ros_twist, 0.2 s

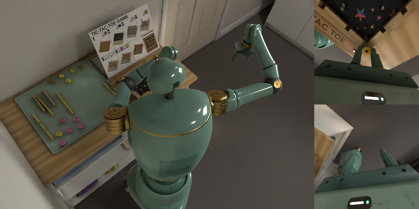R 405 -510 203, 0 0 -100, -17 -99 0, 75. L 461 -100 63, 0 0 -100, 88 -47 0, 25. Base. Camera -499 257 1386, 50 -17 -85, -23 -97 5

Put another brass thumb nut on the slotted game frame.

right_twist: {linear: {x: 0.000, y: 0.000, z: 0.000}, angular: {x: 0.00, y: 0.00, z: 0.00}}
right_gripper: {position: 0.075}
left_twist: {linear: {x: 0.000, y: 0.000, z: 0.000}, angular: {x: 0.00, y: 0.00, z: 0.00}}
left_gripper: {position: 0.021}
cmd_vel: {linear: {x: 0.000, y: 0.000}, angular: {z: 0.00}}
